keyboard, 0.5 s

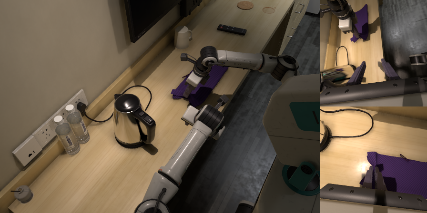R 69 953 915, -29 94 17, 52 1 85, 9. L 85 849 643, -6 85 53, 83 34 -45, 60. Camera 1739, -4 75 66, 100 5 0

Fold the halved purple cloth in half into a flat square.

R> d3 r17 w6 e1 x1
